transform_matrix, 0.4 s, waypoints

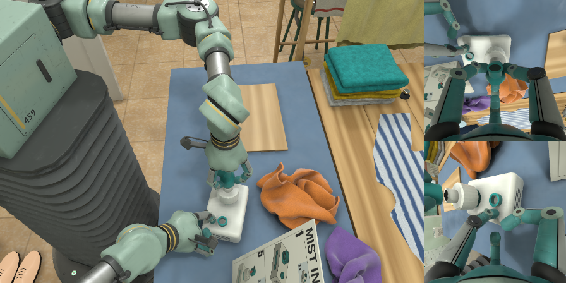R 518 -68 865, 38 65 -66, -33 -58 -75, 9, tips 0 0 147, 16 9 108, -16 9 108. L 538 16 953, 0 0 -100, -55 83 0, 29, tips 0 22 145, 18 -11 146, -21 -13 146. Base. Camera 663 -376 1636, -22 57 -79, 95 29 -6
right matrix: 0.867 -0.327 0.375 0.518 -0.498 -0.576 0.649 -0.068 0.004 -0.749 -0.662 0.865; gripper: 0.009; thumb: 0.000 0.000 0.147; index: 0.016 0.009 0.108; middle: -0.016 0.009 0.108
left matrix: -0.835 -0.551 -0.003 0.538 -0.551 0.835 -0.001 0.016 0.003 0.001 -1.000 0.953; gripper: 0.029; thumb: 0.000 0.022 0.145; index: 0.018 -0.011 0.146; middle: -0.021 -0.013 0.146
base: 0.000 0.000 0.000

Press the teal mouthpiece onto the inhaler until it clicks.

right matrix: 0.865 -0.338 0.372 0.518 -0.502 -0.576 0.645 -0.068 -0.004 -0.744 -0.668 0.859; gripper: 0.013; thumb: 0.000 0.007 0.143; index: 0.017 0.010 0.108; middle: -0.017 0.010 0.108
left matrix: -0.835 -0.551 -0.004 0.538 -0.551 0.835 -0.001 0.016 0.003 0.002 -1.000 0.949; gripper: 0.015; thumb: 0.000 0.004 0.136; index: -0.009 0.003 0.130; middle: 0.006 0.002 0.130
